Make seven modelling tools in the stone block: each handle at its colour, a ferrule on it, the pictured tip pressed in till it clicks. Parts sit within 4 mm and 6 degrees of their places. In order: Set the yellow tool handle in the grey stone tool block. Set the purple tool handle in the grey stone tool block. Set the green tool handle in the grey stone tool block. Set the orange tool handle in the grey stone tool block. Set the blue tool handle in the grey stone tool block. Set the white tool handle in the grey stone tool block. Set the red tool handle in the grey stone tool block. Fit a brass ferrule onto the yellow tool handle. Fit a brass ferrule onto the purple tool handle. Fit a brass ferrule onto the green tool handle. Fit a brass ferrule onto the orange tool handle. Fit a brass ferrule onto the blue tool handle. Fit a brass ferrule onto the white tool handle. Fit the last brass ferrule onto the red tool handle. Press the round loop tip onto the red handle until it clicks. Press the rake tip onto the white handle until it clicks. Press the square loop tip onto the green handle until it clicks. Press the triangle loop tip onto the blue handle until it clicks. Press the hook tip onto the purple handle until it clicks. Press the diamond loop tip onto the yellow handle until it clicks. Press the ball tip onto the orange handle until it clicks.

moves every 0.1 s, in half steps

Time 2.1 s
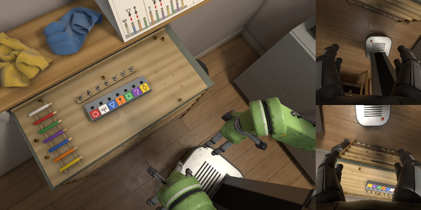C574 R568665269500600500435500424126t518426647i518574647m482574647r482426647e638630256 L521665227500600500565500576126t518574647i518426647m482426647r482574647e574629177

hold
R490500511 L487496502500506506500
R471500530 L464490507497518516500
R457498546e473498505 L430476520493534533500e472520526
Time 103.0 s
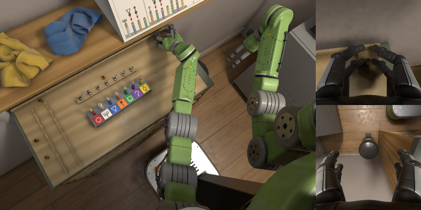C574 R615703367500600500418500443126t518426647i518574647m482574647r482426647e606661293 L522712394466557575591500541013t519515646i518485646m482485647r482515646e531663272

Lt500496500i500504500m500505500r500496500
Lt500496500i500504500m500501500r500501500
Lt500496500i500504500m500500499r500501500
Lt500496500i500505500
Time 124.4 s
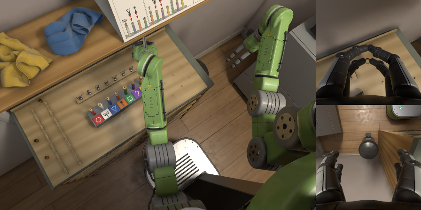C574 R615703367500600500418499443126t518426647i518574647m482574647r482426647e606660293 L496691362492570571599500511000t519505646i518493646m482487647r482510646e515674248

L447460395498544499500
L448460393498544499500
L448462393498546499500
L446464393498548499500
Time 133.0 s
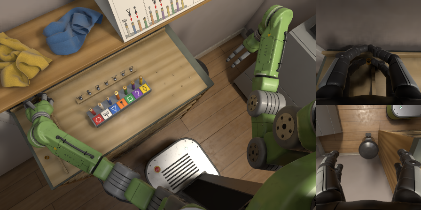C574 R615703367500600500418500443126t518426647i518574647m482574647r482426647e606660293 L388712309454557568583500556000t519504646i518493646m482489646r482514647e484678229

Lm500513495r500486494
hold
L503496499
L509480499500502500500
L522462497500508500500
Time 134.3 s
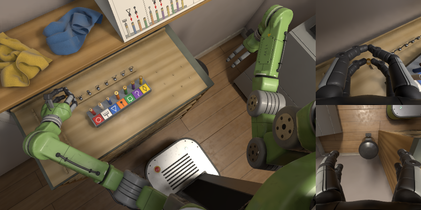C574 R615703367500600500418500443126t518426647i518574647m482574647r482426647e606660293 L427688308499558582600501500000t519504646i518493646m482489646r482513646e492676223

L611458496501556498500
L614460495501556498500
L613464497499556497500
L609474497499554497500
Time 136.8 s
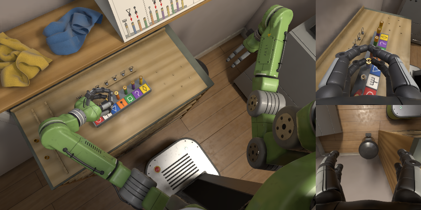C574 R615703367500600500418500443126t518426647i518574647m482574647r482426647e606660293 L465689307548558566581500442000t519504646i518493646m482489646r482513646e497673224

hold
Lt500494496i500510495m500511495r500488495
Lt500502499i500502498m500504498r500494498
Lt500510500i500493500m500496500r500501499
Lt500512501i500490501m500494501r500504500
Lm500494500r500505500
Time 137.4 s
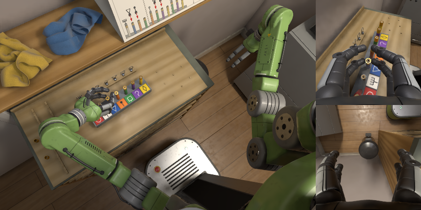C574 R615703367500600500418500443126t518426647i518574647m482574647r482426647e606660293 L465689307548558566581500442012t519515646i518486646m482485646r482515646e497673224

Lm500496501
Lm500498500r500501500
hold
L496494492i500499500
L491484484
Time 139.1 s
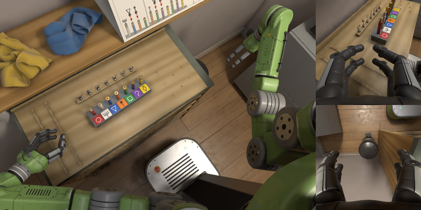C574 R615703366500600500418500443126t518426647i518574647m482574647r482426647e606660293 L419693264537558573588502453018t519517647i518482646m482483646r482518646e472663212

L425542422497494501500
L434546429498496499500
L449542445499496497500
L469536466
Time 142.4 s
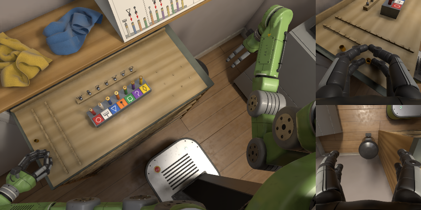C574 R615703366500600500418500443126t518426647i518574647m482574647r482426647e606660293 L404712250536558574590500457000t519506647i518492647m482486647r482515647e458664206

Lt499496498i500507497m500509497r500491497
Lt499492496i500512494m500514495r500486495
Lt500491496i500514494m500515494r500485495
Lt500491496i500513494r500486495
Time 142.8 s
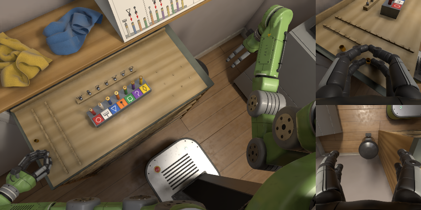C574 R615703366500600500418500443126t518426647i518574647m482574647r482426647e606660293 L404712250536558574590500457000t518505646i518494646m482488646r482513646e458664206

L504496501
L507480504
L515462512
L536448531
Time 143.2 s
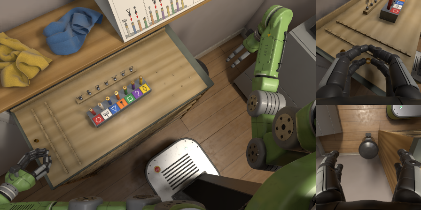C574 R615703366500600500418500443126t518426647i518574647m482574647r482426647e606660293 L406707252535558574590500457000t518505646i518494646m482488646r482513646e460664207

L556442551
L571440565
L577444571
L580448576
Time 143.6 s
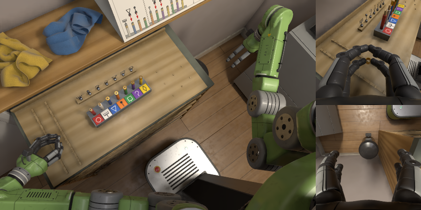C574 R615703366500600500418500443126t518426647i518574647m482574647r482426647e606660293 L421695266534558573590500457000t518505646i518494646m482488646r482513646e474664212

L580450576
L580454574
L580456574
L580456576
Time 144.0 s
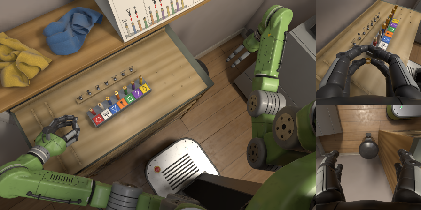C574 R615703366500600500418500443126t518426647i518574647m482574647r482426647e606660293 L437686281535558573590500457000t518505646i518494646m482488646r482513646e487665216

L582458577
L580464576
L575472570
L560490554
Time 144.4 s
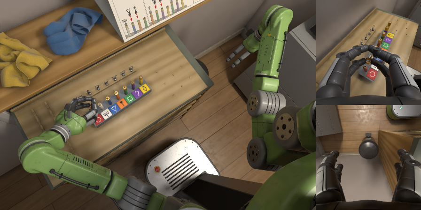C574 R615703367500600500418500443126t518426647i518574647m482574647r482426647e606660293 L453679297535558573590500457000t518505646i518494646m482488646r482513646e497666219

L542506538
L521518520
L507522504
L501516498
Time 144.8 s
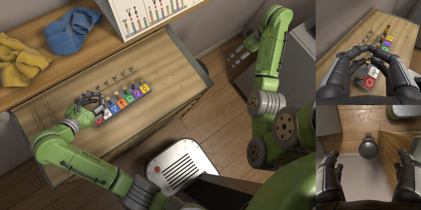C574 R615703367500600500418500443126t518426647i518574647m482574647r482426647e606660293 L457683301535558574590500457000t518505646i518494646m482488646r482513646e500669220

hold
hold
hold
L501500498
L499502496
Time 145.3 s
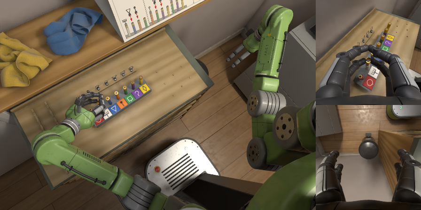C574 R615703367500600500418500443126t518426647i518574647m482574647r482426647e606660293 L457683301535558574590500457000t518505646i518494646m482488646r482513646e500669220

L498506495
L499508497
L501510498
L501510498
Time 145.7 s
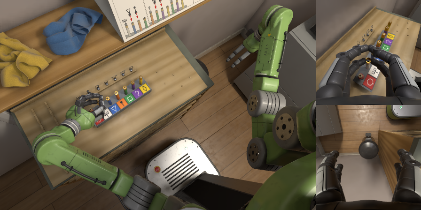C574 R615703367500600500418500443126t518426647i518574647m482574647r482426647e606660293 L457685300536558574590500457000t518505646i518494646m482488646r482513646e500670219

L501510498
L501510498
L501510498
L501510498
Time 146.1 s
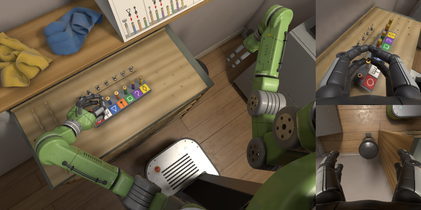C574 R615703367500600500418500443126t518426647i518574647m482574647r482426647e606660293 L457688300536558574590500457000t518505646i518494646m482488646r482513646e501671219

L501508498
hold
hold
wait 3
L499498496
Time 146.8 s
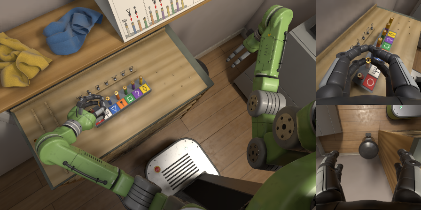C574 R615703367500600500418500443126t518426647i518574647m482574647r482426647e606660293 L457688300535558574590500457000t518505646i518494646m482488646r482513646e501671219

hold
hold
L501500498
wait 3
Lt500493497i500510495m500512495r500488495
Lt500501499i500502498m500505498r500495498
Lt500509500i500492500m500497500r500502500
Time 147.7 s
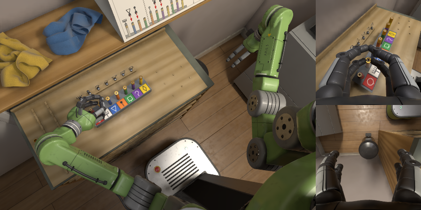C574 R615703367500600500418500443126t518426647i518574647m482574647r482426647e606660293 L457689300535558574590500457000t518505646i518493646m482488646r482513646e501671219

Lt500512500i500489501m500494500r500505500
Lr500505500
Lm500496500
Lm500499500r500501500
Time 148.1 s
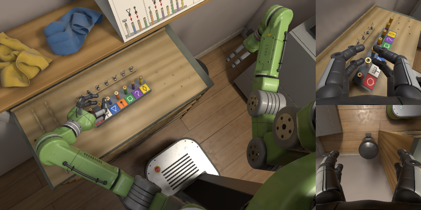C574 R615703367500600500418500443126t518426647i518574647m482574647r482426647e606660293 L457688300535558574590500457018t518517646i518483647m482482647r482518646e501671219

hold
L498492493
L491482484
L472476471
L445478462500496500500
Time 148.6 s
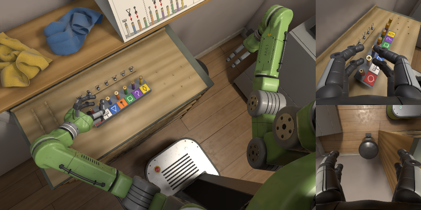C574 R615703367500600500418500443126t518426647i518574647m482574647r482426647e606660293 L454686297535558574590500457018t518517646i518483647m482482646r482518646e499669219

L421488452500494500500
L403504443500494500500
L396518441500492500500
L394528438500490500500
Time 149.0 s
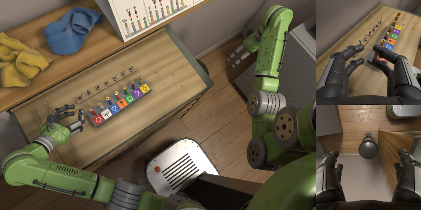C574 R615703367500600500418500443126t518426647i518574647m482574647r482426647e606660293 L435686287532557575592500461018t518517646i518483647m482482646r482518646e487665218

L396530439499490502500
L396532439499490502500
L397536442499490502500
L397540443499490502500
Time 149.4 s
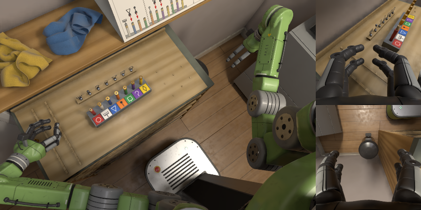C574 R615703366500600500418500443126t518426647i518574647m482574647r482426647e606660293 L412693274528557577594499466019t518517646i518483647m482482646r482518646e471662215

L400542447499490502500
L408546454499490502500
L429544465499492504500
L456536481499494504500
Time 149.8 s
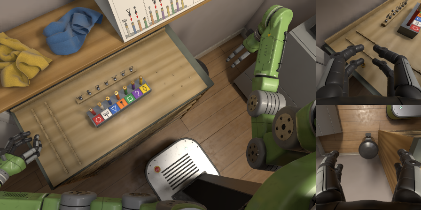C574 R615703366500600500418500443126t518426647i518574647m482574647r482426647e606660293 L393702265525556579596499471019t518517646i518483647m482482646r482518646e454657211

Re499498502 L480524495e484508499
L494512500
hold
hold
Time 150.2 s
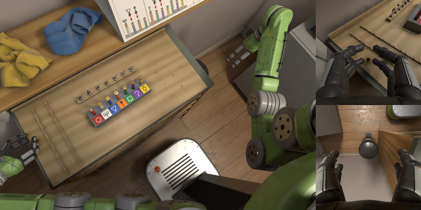C574 R615703366500600500418500443126t518426647i518574647m482574647r482426647e606660292 L390706264523557579596500472019t518517646i518483647m482482646r482518646e452657211

hold
hold
hold
L504498501
hold
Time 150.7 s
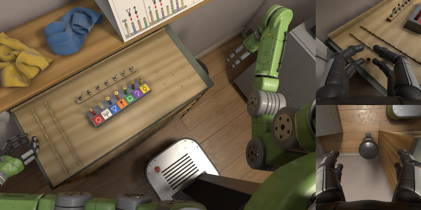C574 R615703366500600500418500443126t518426647i518574647m482574647r482426647e606660292 L390706264522557579596500473019t518517646i518483647m482482646r482518646e452658211

hold
hold
L505508504e499492504
L507520511
L507526511
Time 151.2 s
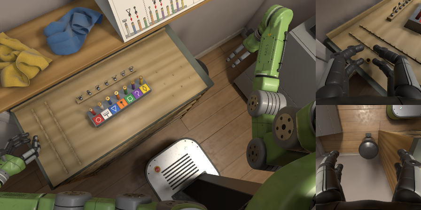C574 R615702366500600500418500443126t518426647i518574647m482574647r482426647e606659292 L391708265523557579596500472019t518517646i518483647m482482646r482518646e452657212

L507526511
L504514506
L504504501
hold
hold
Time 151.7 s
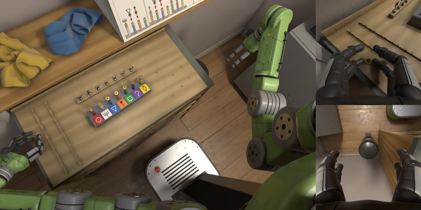C574 R615703366500600500418500443126t518426647i518574647m482574647r482426647e606659292 L391712267523557579596500472019t518517646i518483647m482482646r482518646e452658212

hold
Lt500498500i500503500m500503500r500498500
Lt500496500i500505500m500505500r500495500
Li500505500
Lt500496500i500506500m500505500r500495500
Lt500496501i500506500m500505500r500495500
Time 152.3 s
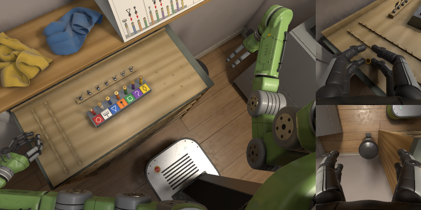C574 R615703366500600500418500443126t518426647i518574647m482574647r482426647e606659292 L391712267522557579596500473009t518513646i518488647m482486647r482514647e452658212

Lt500496501i500506500m500500499r500500499
Lt500495500i500506499m500500499r500500499
Lt500494499
Lt500498499i500503499m500504499r500496499
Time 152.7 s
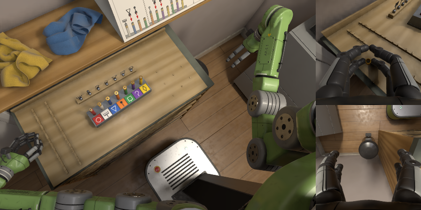C574 R615703366500600500418500443126t518426647i518574647m482574647r482426647e606659292 L391712267522557579596500473000t518508647i518494647m482486646r482514647e452658212

Lt500496497i500507496m500509497r500491497
Lt500493496i500512494m500514495r500486495
Lt500492496i500512494r500486494
Lm500513495
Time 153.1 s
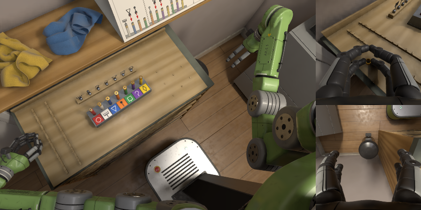C574 R615703366500600500418500443126t518426647i518574647m482574647r482426647e606659292 L391712267522557579596500473000t518507646i518495645m482488646r482513646e452658212

L503494499
L509478503r500487495
L520460509
L546446520500504500500
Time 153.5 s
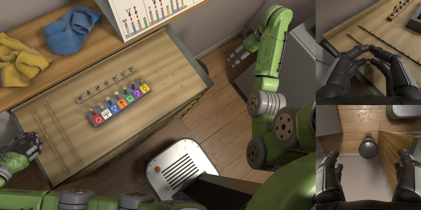C574 R615703366500600500418500443126t518426647i518574647m482574647r482426647e606659292 L393708268522557579596500473000t518507646i518496645m482488646r482512646e455659213

L571436533500506500500
L591434544500508500500
L598438546501510498500
L602444548501512498500
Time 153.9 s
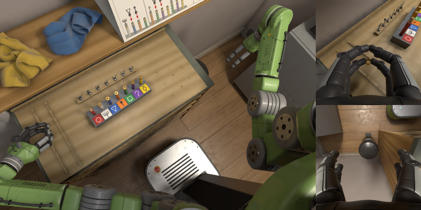C574 R615703366500600500418500443126t518426647i518574647m482574647r482426647e606659292 L410695276525558578595501469000t518507646i518496645m482488646r482512646e470661216

L601446550501512498500
L601448550503512499500
L601450550503512497500e559502512
L602454548501512496500e556510511
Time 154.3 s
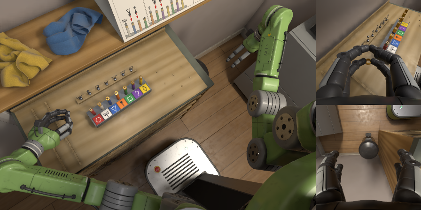C574 R615703367500600500418500443126t518426647i518574647m482574647r482426647e606659292 L431684286530558576593501463000t518507646i518496645m482488646r482512646e485662218

Re499500502 L598462546501510498500e549518511
Re499498502 L580482538501510498500e538522507
L559502526e526518505
Re500500500 L532518513e516516501
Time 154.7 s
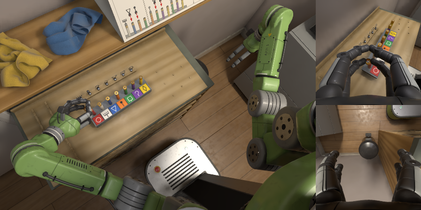C574 R615703367500600500418500443126t518426647i518574647m482574647r482426647e606659292 L448680294534558574591500458000t518507646i518496645m482488646r482512646e494666219

L511524504
L503516499
hold
L501500498
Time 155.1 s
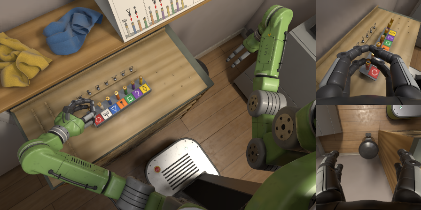C574 R615703367500600500418500443126t518426647i518574647m482574647r482426647e606659292 L449683295535557574590500457000t518507646i518496645m482488646r482512646e496667219

hold
hold
L500500500
L498504499
L500508500
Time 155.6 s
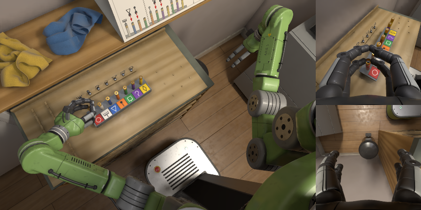C574 R615703367500600500418500443126t518426647i518574647m482574647r482426647e606659292 L449684295535557574590500457000t518507646i518496645m482488646r482512646e495668219

L501508498
L501508498
L501510498
L501510498
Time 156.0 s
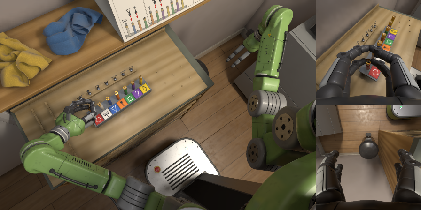C574 R615703367500600500418500443126t518426647i518574647m482574647r482426647e606659292 L449686295535557574590500457000t518507646i518496645m482488646r482512646e496669219

L501510498
L501510498
L501510498
hold
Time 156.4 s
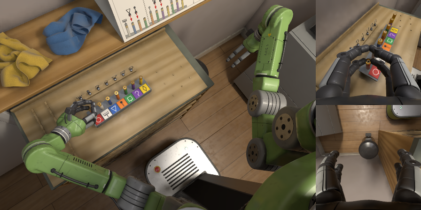C574 R615703367500600500418500443126t518426647i518574647m482574647r482426647e606659292 L449688295535557574590500457000t518507646i518496645m482488646r482512646e496670219

hold
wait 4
L499500496
hold
L501498498
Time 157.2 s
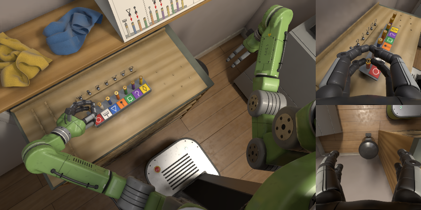C574 R615703367500600500418500443126t518426647i518574647m482574647r482426647e606659292 L449688295535557574590500457000t518507646i518496645m482488646r482512646e496670219

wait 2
Lt500497498i500505497m500509496r500491496
Lt500504500i500495500m500501499r500498499
Lt500509501i500489501m500496500r500504500
Lt500509501i500489501m500495500r500504500
